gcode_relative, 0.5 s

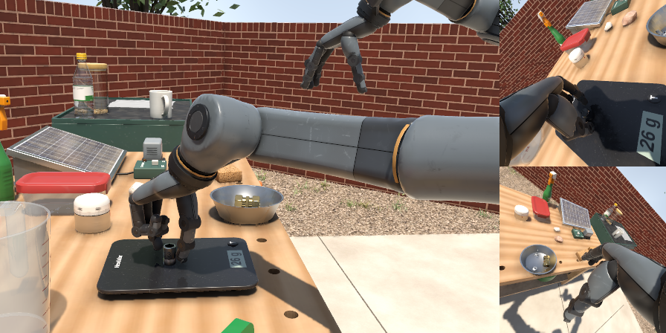R 599 81 270, 0 0 -100, 100 0 0, 96, tips 17 -13 122, 29 106 124, 6 107 125, -18 107 121. L 641 487 45, 0 0 -100, -100 -8 0, 23, tips 17 -19 123, 26 -73 125, 6 -43 71, -13 -40 63. Camera 171 922 331, 58 -78 -25, -80 -61 4

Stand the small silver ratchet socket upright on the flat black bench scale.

T2 G91 G1 X-0.1 Y0.0 Z18.0 A0.0 B0.0 C0.0 S23.8
T2 M100 (middle) 0.0 0.0 1.0
T2 M100 (ring) 0.1 -0.2 1.0
